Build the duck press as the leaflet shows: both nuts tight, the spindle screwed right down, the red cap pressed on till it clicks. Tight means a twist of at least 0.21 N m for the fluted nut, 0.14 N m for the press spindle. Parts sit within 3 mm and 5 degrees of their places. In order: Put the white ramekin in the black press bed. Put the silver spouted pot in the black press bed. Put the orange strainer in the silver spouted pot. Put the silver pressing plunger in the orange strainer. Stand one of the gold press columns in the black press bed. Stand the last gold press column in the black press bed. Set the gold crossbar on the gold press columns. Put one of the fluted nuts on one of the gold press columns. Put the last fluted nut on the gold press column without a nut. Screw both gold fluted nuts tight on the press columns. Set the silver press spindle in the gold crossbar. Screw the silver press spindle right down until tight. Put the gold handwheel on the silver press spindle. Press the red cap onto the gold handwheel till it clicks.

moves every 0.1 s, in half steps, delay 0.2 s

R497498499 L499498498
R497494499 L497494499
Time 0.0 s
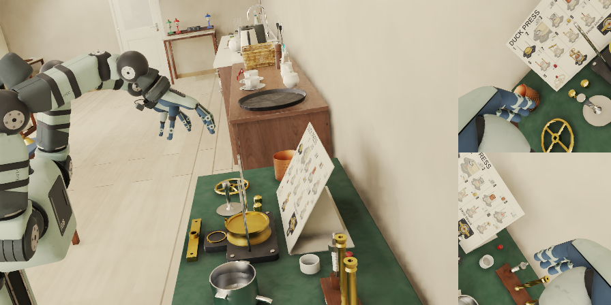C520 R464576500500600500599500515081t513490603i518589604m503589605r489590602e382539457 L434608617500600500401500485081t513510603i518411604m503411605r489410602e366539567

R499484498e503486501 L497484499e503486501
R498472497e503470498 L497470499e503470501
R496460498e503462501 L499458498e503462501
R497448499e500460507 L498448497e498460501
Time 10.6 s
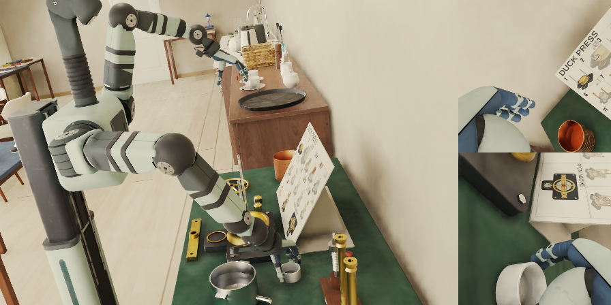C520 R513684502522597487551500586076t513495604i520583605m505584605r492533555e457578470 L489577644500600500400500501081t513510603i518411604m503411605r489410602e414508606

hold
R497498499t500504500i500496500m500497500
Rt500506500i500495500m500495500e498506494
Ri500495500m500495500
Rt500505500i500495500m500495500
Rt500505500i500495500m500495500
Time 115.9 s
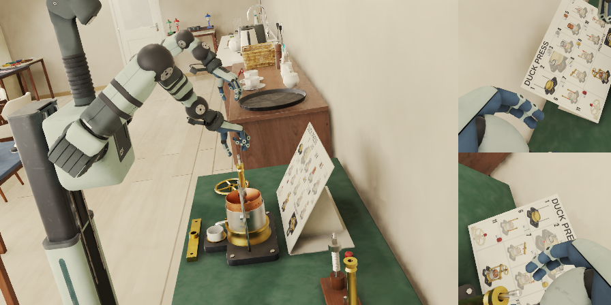C520 R486619582510599495587494549039t513514604i520565605m505566605r492533555e447534517 L485593649500600500410500543039t512486604i520435606m505435605r491466556e402556679

R499498498
hold
R503494483500502500500t500497500i500503500m500502500
R514486454500504500500
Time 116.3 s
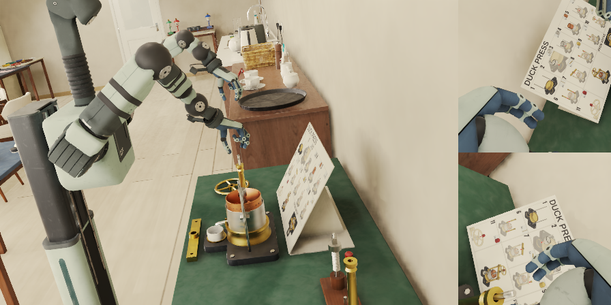C520 R486619582509599495587494549039t513514604i520565605m505566605r492534555e447533517 L485594649500600500410500543039t512486604i520435606m505435605r491466556e402556679

R527482426501508502500t500498500
R533482407501510502500e503498420
R535486403501510502500
R534492401501510502500
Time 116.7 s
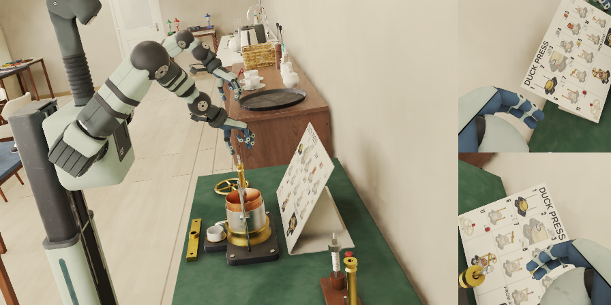C520 R493615565508600495590495544044t513511604i520568605m505568605r492533555e447532504 L485593649500600500410500543039t512486604i520435606m505435605r491466556e402556679

R534494404501510502500
R534494404501510502500
R533494403501510502500
R533496403501510502500
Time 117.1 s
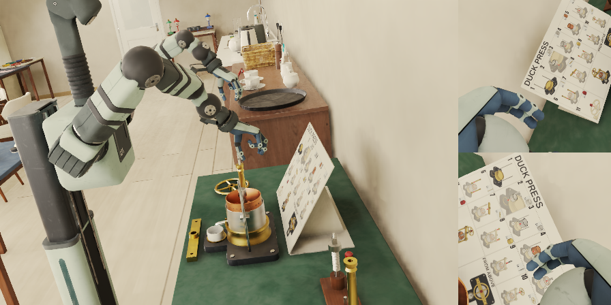C520 R500614546506600496593496537044t513511604i520568605m505568605r492533555e445533486 L485593649500600500410500543039t512486604i520435606m505435605r491466556e402556679

R533496400501510502500e485520432
R535498399500510500500e483522436
R535502396500512500500e483524444
R535502396501512502500
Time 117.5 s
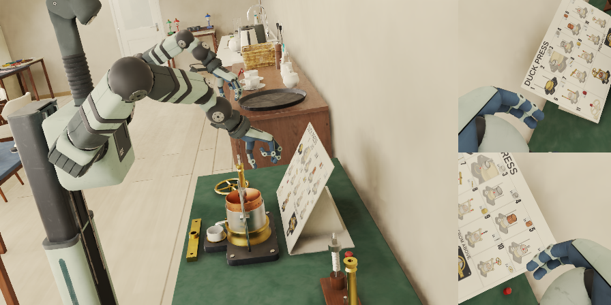C520 R508614525505600496595496530044t513511604i520568605m505568605r492533555e441536471 L485593649500600500410500543039t512486604i520435606m505435605r491466556e402556680

R535504399501510502500
R539506401501510502500
R539508401501510502500
R536508400501510502500
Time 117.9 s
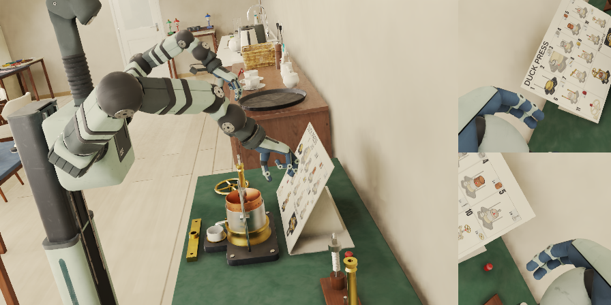C520 R518615500503600497598498521044t513511604i520568605m505568605r492533555e438541461 L485593649500600500410500543039t512486604i520435606m505435605r491466556e402556680

R534508401502510499500
R534510401502510499500
R533512403501510502500
R533512403501512502500
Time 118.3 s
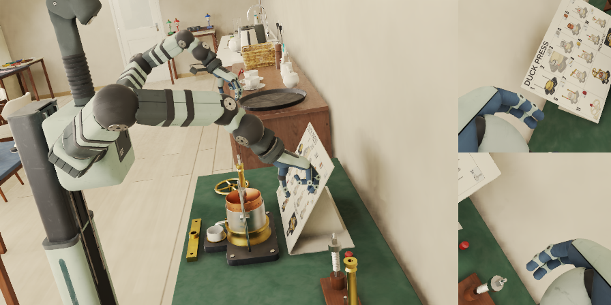C520 R525617480502600498599498515044t513511604i520568605m505568605r492533555e437546456 L485593649500600500410500543039t512486604i520435606m505435605r491466556e402556680

R535512406500510500500
R535516406500510500500
R535520406503510501500
R530524406503510501500
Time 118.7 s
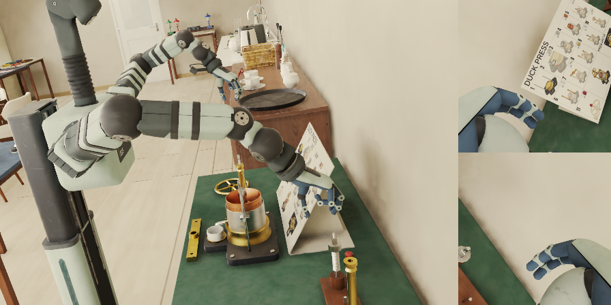C520 R533621459501600498600499507044t513511604i520568605m505568605r492534555e441552457 L485593649500600500410500543039t512486604i520435606m505435605r491466556e402556680

R526524417500510500500
R520524433500508500500
R514518457500506500500
R504506481
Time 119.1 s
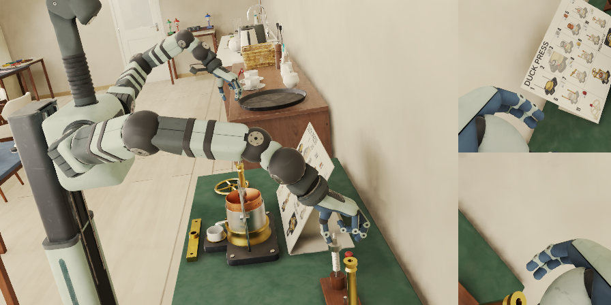C520 R540626441499600500600501500044t513511604i520568605m505568605r492534555e449563461 L485593649500600500410500543039t512486604i520435606m505435605r491466556e402556680

hold
hold
R496498501
R497510499
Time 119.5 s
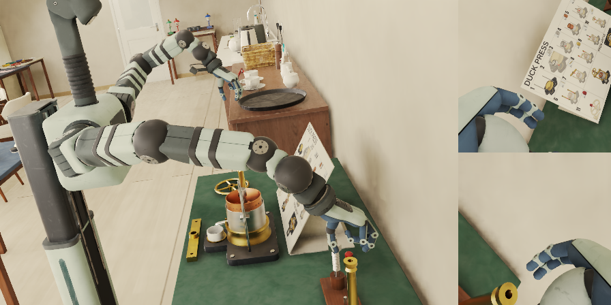C520 R541627438499600500600501499044t513511604i520568605m505568605r492533555e450566462 L485593649500600500410500543039t512486604i520435606m505435605r491466556e402556680

R494528499
R493536500
R493534500
R496530501
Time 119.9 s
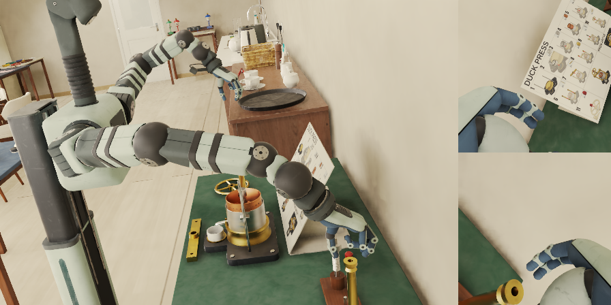C520 R540633438499600500600501499044t513511604i520568605m505568605r492533555e450568461 L485593649500600500410500543039t512486604i520435606m505435605r491466556e402556680

R497530502
R497522502
hold
R496500501
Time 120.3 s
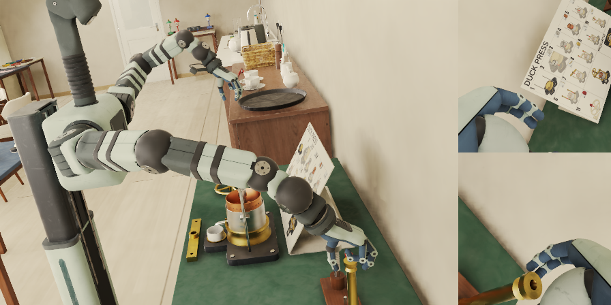C520 R540639438499600500600501499044t513511604i520568605m505568605r492533555e451572461 L485593649500600500410500543039t512486604i520435606m505435605r491466556e402556680

hold
hold
hold
hold
R498498504
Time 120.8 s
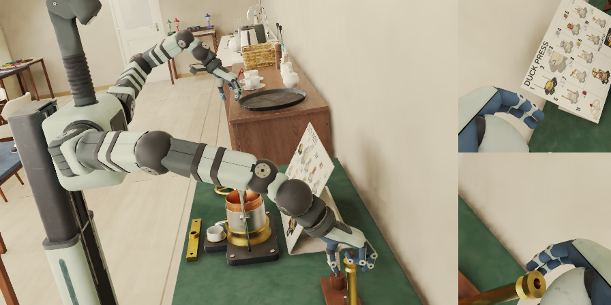C520 R540639438500600500600500499044t513511604i520568605m505568605r492533555e450572461 L485593649500600500410500543039t512486604i520435606m505435605r491466556e402556680

hold
hold
hold
R496498498
R497496495
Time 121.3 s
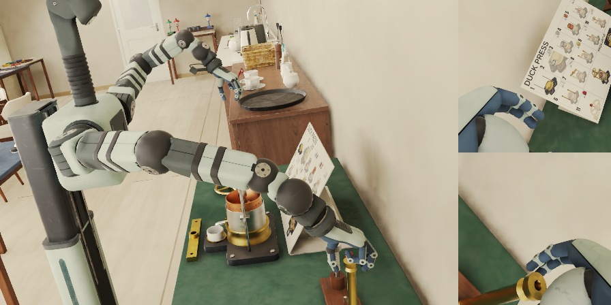C520 R540639439499600500600501499044t513511604i520568605m505568605r492534555e450572461 L485593649500600500410500543039t512486604i520435606m505435605r491466556e402556680

hold
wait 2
Rt500504500i500497500m500497500
Rt500506500i500495500m500495500
hold
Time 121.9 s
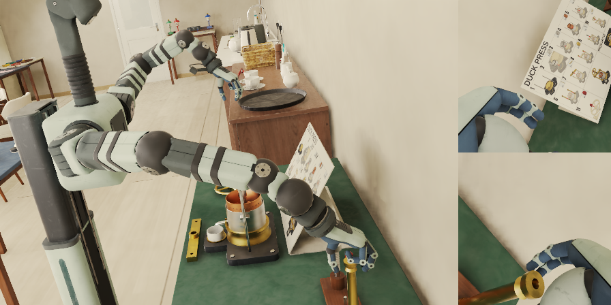C520 R540639438499600500600501499043t513512605i520567605m505567605r492533555e451572461 L485593649500600500410500543039t512486604i520435606m505435605r491466556e402556680

Rt500505500i500496500m500496500
Rt500504500i500496500m500496500
Rt500504500i500496500m500496500
Rt500504500i500496500m500496500
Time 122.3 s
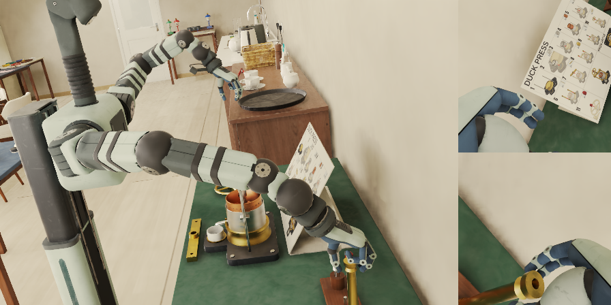C520 R540639438499600500600501499031t513518605i520561605m505561605r492534555e451572461 L485593649500600500410500543039t512486604i520435606m505435605r491466556e402556680

Rt500504500i500497500m500496500
Rt500504500i500497500m500496500
Rt500504500i500497501m500496501
Rt500504500i500497501m501496501
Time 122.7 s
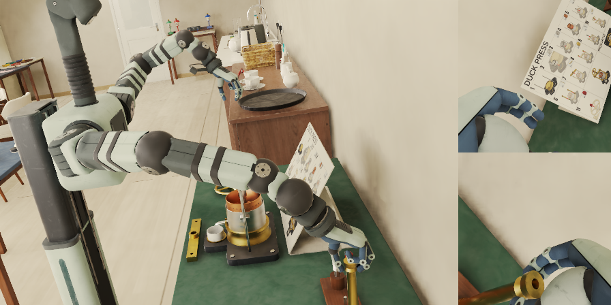C520 R540639438499600500600501499021t513523605i520557605m505556605r492534555e451572461 L485593649500600500410500543039t512486604i520435606m505435605r491466556e402556680

Rt500505500i500495500m501495500
Rt500500499i500493500
Rt500504499i500497499m500497499
Rt501510497i499496498m499496498r500500499
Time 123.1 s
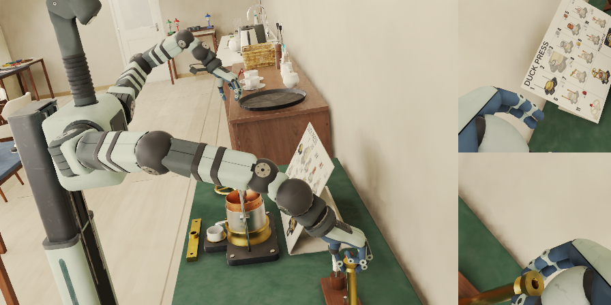C520 R540639438500600500600500499017t513524605i520554606m506553606r492534555e451572461 L485593649500600500410500543039t512486604i520435606m505435605r491466556e402556680

Rt501516496i499495498m499495498r500500497
R496496501m499495497
Ri499493498m500494497
Rr500500498
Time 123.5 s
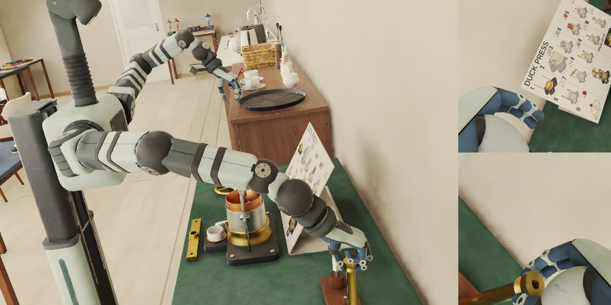C520 R540639438500600500600500499014t513527604i520554606m505552605r492534553e450572461 L485593649500600500410500543039t512486604i520435606m505435605r491466556e402556680

Rt501512496r500500498
Rr500500498
hold
Rr500500498
R496494501
hold
Rr500501499
R495494503
hold
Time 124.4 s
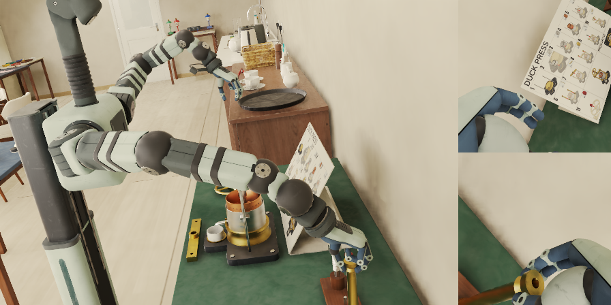C520 R540639438500600500600500499014t513527604i520554606m505552605r492534549e450572461 L485593649500600500410500543039t512486604i520435606m505435605r491466556e402556680

R496492501
R496488501r500501499
R496480501
R496470501
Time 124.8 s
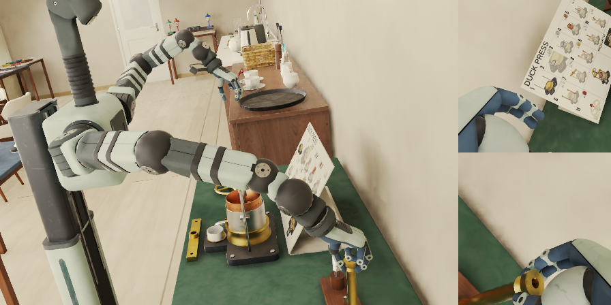C520 R540639438500600500600500499014t513527604i520554606m505552605r492535548e450571461 L485593649500600500410500543039t512486604i520435606m505435605r491466556e402556680

R494460499
R496454501
R496452501
R495454503
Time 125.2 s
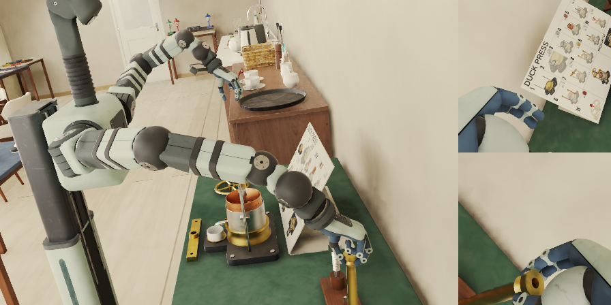C520 R540633438500600500600500499014t513527604i520554606m505552605r492535547e450567461 L485593649500600500410500543039t512486604i520435606m505435605r491466556e402556680

R495458503
R495472503
hold
R496496501
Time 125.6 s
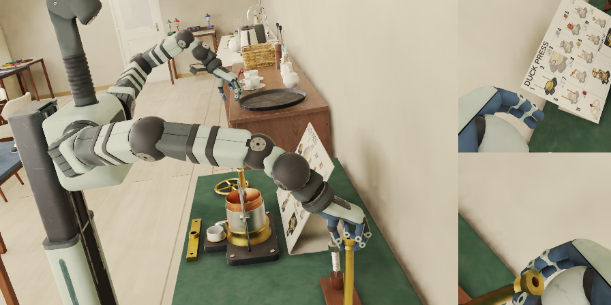C520 R540624438500600500600500499013t513527604i520554606m505552605r492535547e449563461 L485593649500600500410500543039t512486604i520435606m505435605r491466556e402556680

hold
hold
hold
hold
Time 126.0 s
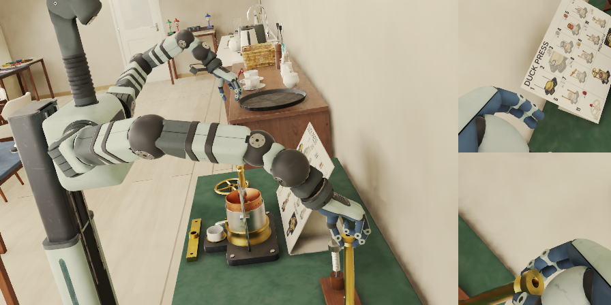C520 R540624438499600500600501499013t513527604i520554606m505552605r492535547e449563461 L485593649500600500410500543039t512486604i520435606m505435605r491466556e402556680

R497496502
hold
hold
hold
